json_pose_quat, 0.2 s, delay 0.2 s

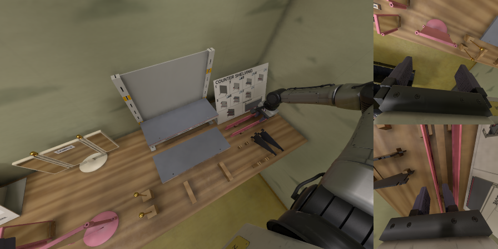R 324 -673 105, 0 1 -100, 99 -13 0, 30. L 350 341 409, 0 0 -100, 0 -100 0, 94. Head -35 58. Camera 216 -39 738, 43 -30 -85, -57 -82 0
{"right": {"position": [0.324, -0.673, 0.105], "rotation": [0.002, -0.753, -0.658, -0.003], "gripper": 0.030}, "left": {"position": [0.350, 0.341, 0.409], "rotation": [0.000, 1.000, 0.000, 0.000], "gripper": 0.094}, "head": [-0.610, 1.012]}

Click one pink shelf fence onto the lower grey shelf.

{"right": {"position": [0.324, -0.674, 0.091], "rotation": [-0.001, -0.753, -0.658, -0.003]}, "left": {"position": [0.351, 0.341, 0.409]}, "head": [-0.607, 1.012]}
